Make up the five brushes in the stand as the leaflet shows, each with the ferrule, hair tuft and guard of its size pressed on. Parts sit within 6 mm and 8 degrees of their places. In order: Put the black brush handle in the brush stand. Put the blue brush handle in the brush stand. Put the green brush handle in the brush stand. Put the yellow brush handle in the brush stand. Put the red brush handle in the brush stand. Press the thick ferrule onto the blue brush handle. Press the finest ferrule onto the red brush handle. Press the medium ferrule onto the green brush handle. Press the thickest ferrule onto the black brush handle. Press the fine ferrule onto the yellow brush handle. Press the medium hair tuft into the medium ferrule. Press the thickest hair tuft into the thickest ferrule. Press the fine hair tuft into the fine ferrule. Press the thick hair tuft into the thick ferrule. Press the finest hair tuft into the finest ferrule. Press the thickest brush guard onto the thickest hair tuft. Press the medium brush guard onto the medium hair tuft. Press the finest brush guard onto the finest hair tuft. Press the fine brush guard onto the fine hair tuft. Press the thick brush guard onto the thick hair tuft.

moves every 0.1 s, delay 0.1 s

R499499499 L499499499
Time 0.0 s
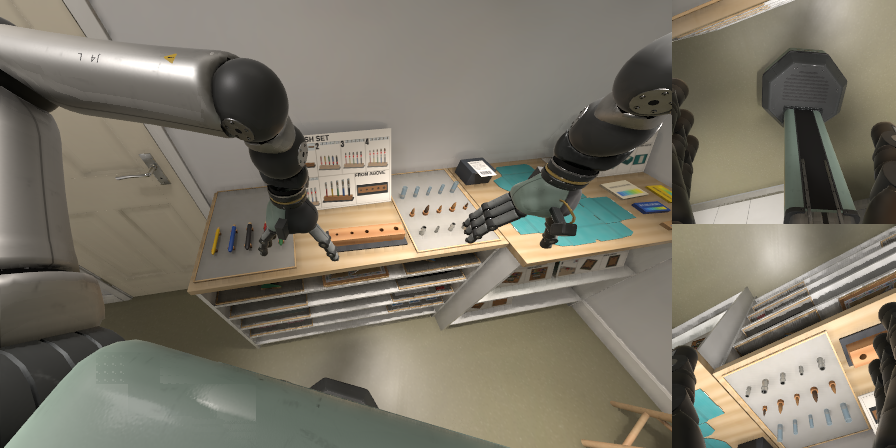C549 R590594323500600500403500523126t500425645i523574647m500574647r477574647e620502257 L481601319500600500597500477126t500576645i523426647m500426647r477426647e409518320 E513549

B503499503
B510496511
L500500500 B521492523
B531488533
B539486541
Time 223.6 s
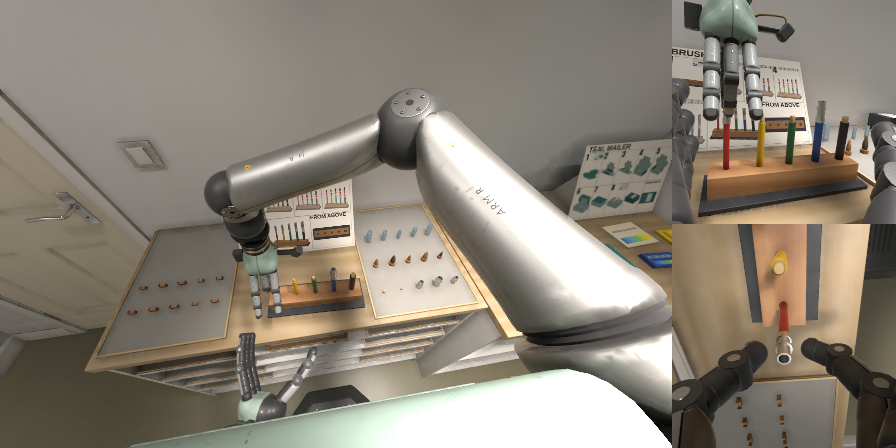C548 R457637324500600500514500401024t500478645i523598634m500520647r477598634e525536323 L470635282519469593598500480126t500576645i523426647m500426647r477426647e464601158 E492548

Ri500504496r500504496
Ri500504497r500504497
hold
hold
hold
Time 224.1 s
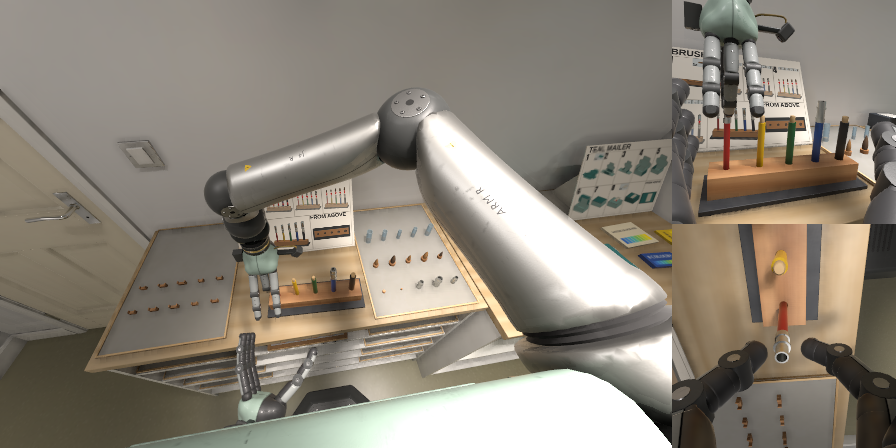C548 R457637324500600500514500401024t500478645i523603629m500520647r477603629e525536323 L470635282519469593598500480126t500576645i523426647m500426647r477426647e464601158 E492548

R501498499t500498500m500502500
R501496499
R501492499
R502488498
R504486499
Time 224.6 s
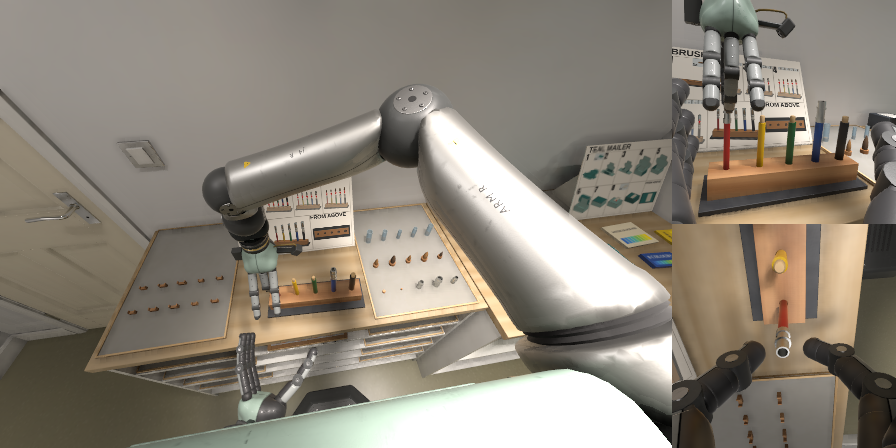C548 R457635324500600500514500401028t500477645i523603629m500522647r477603629e525535323 L470635282519469593598500480126t500576645i523426647m500426647r477426647e464601158 E492548

R508484500
R525484503499499500500
R543487505
R549493506
R547498506
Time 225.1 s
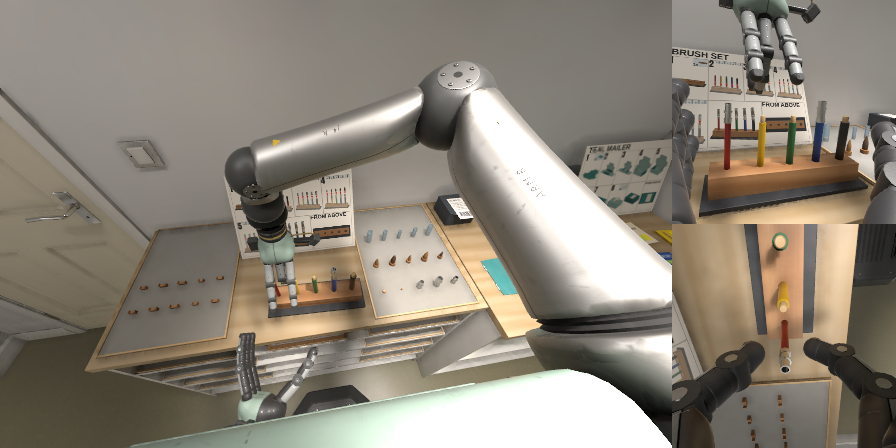C548 R470627326500600500515500401028t500477645i523603629m500522647r477603629e537530325 L470635282519469593598499480126t500576645i523426647m500426647r477426647e464601158 E492548

R546500505e541495504
R547500504
R548500504
R548499504
R548499504
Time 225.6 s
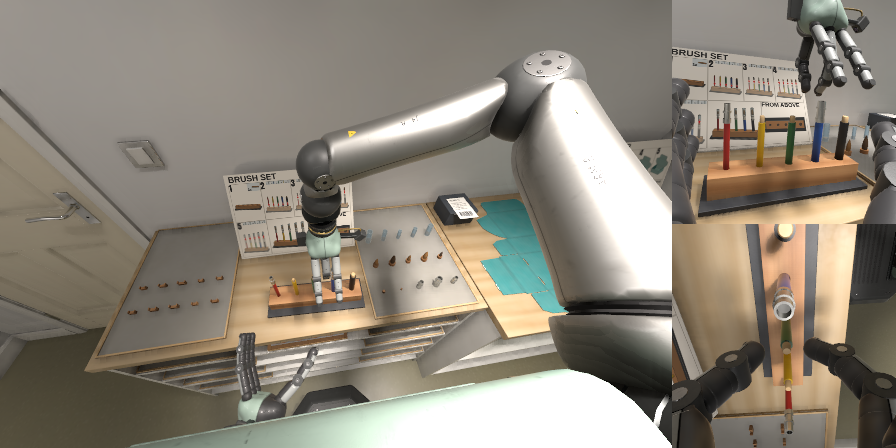C548 R495628329499600500515500401028t500477645i523603629m500522647r477603629e561528327 L469635282519469593598500480126t500576645i523426647m500426647r477426647e464601158 E492548

R548499504e543496492
R546499503
R545500502
R545501503
R544503504
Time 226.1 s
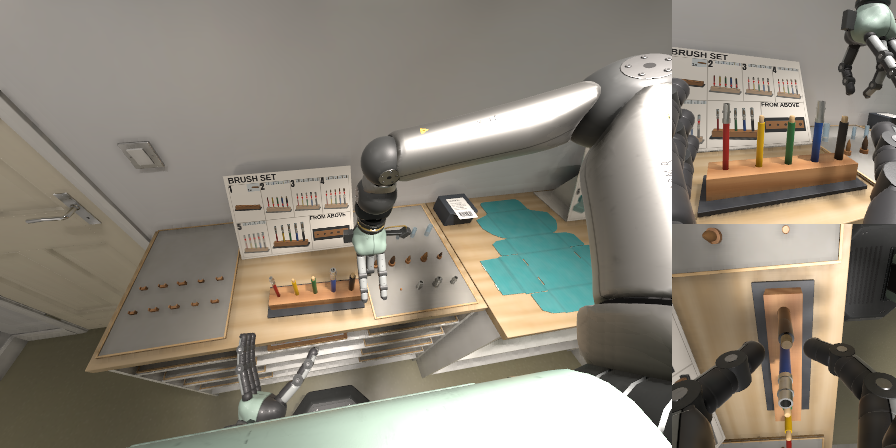C548 R521628331499600499515500401028t500477645i523603629m500522647r477603629e586528323 L469636282519469593598500480126t500576645i523426647m500426647r477426647e464602158 E492548

R544509504
R544515504e534509483
R543520504
R543523504
R540525503
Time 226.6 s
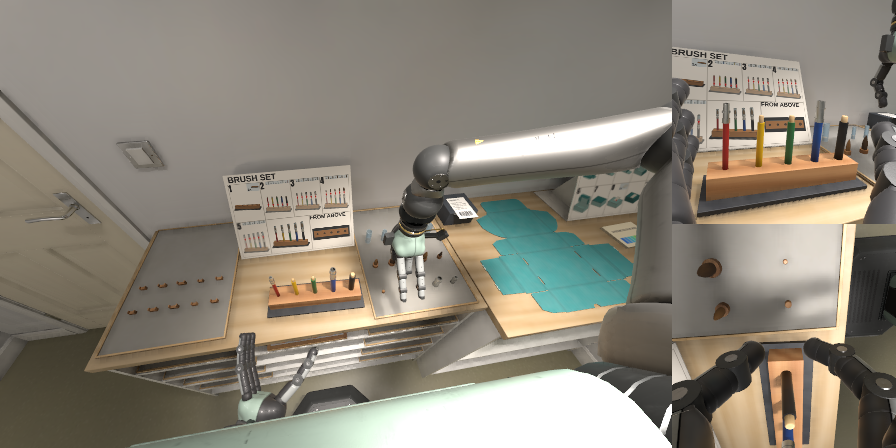C548 R545636334499600499515499401028t500477645i523603629m500522647r477603629e606532313 L469635282519469593598500480126t500576645i523426647m500426647r477426647e464601158 E492548

R537527501
R533529502e521524486
R531531502
R525532501e515527489
R518531500
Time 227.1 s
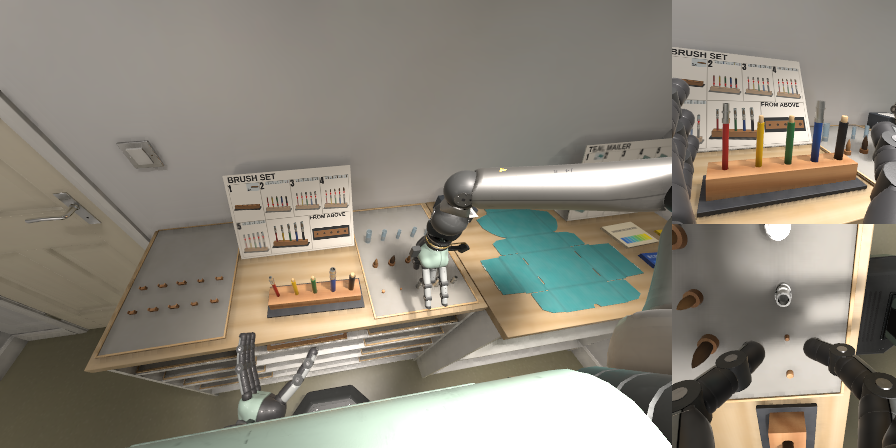C548 R564652336500600499515499401028t500477645i523603629m500522647r477603629e619544305 L469635282519469593598500480126t500576645i523426647m500426647r477426647e463601158 E492548

R510526498
R502520498
R499513499
R499508499
R500504499
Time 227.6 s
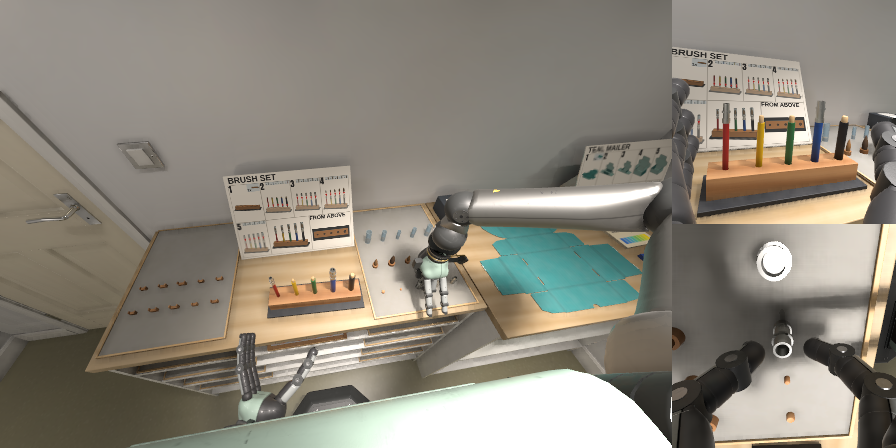C548 R568665336500600499515499401028t500477645i523603629m500522647r477603629e621553304 L469636282519469593598500480126t500576645i523426647m500426647r477426647e463602158 E492548

hold
R499499500
hold
hold
hold
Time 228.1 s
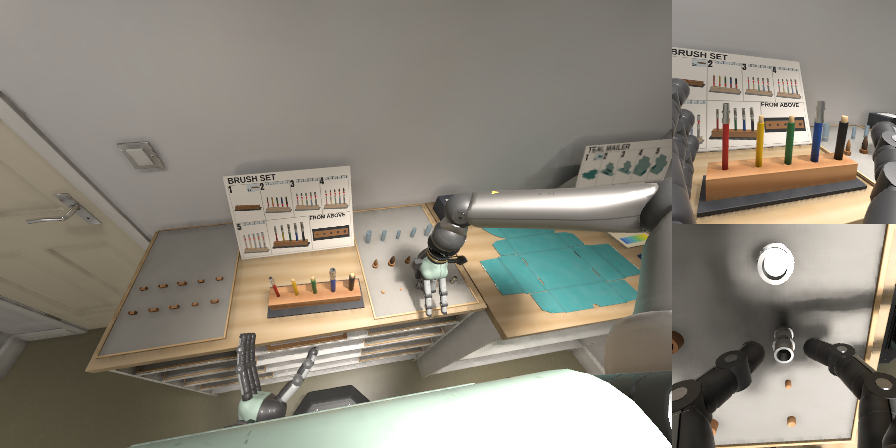C548 R568666336500600499515499401028t500477645i523603629m500522647r477603629e621553304 L469636282519469593598500480126t500576645i523426647m500426647r477426647e463602158 E492548

hold
hold
R498499498
hold
R498499499
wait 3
R500498499
